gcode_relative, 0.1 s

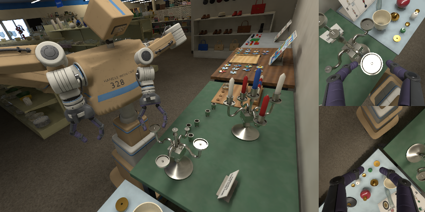R 288 -327 261, 0 0 -100, 62 78 1, 36, tips 0 -27 146, 0 26 146. L 379 -94 204, 39 -32 -87, -65 -76 -1, 67, tips 0 42 146, 0 -42 146. Base. Camera 803 -426 637, -63 57 -53, 72 69 -12

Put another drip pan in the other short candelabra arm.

T2 G91 G1 X0.1 Y1.0 Z7.9 A0.0 B0.0 C0.0 S67.6
